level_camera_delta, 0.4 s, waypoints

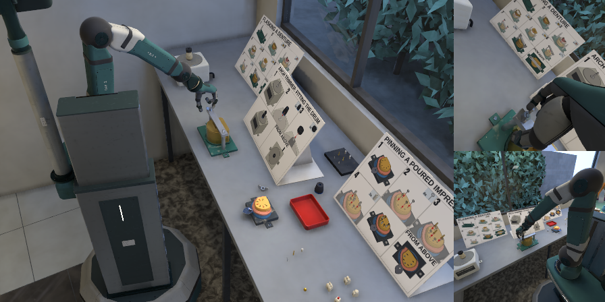R -77 1021 1450, 0 100 0, 84 0 54, 28, tips 15 17 125, 15 77 125, 6 43 74. Base. Camera 1940, 0 66 75, 100 0 0

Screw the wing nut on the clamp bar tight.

R504500489500503500501t500499500i499502500m500500499 B500500500
